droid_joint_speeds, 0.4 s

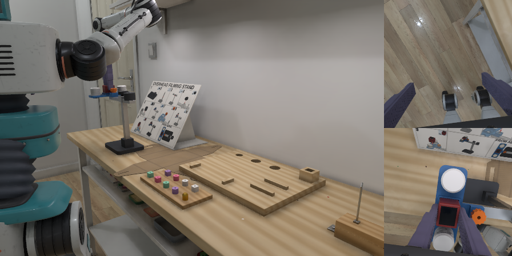R joints -44 138 49 90 121 -85 105, 486 -288 258, 1 -2 -100, -94 -34 0, 37. L joints 90 17 -65 78 85 -115 59, 508 92 247, 0 0 -100, 0 -100 0, 128. Torso joints 305. Base. Camera -816 -291 359, 93 -27 -23, -28 -96 -1

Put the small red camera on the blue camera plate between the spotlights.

[0.00, 0.00, -0.01, 0.02, 0.00, 0.01, 0.01, 0.58, 0.00, 0.00, 0.00, 0.00, 0.00, 0.00, 0.00, 0.00, 0.000, 0.000, 0.000, 0.000]
